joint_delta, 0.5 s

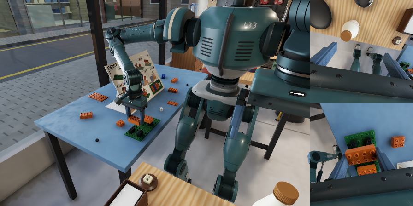R joints 42 81 -77 132 -119 71 56, 270 -310 90, 0 0 -100, 0 -100 0, 63. L joints 85 30 -62 84 83 -115 51, 512 169 360, 0 0 -100, 0 -100 0, 110. Torso joints 380. Base. Camera 818 111 575, -75 -43 -50, -50 86 0

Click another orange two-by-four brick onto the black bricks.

R464461477456444471514490 B500500500
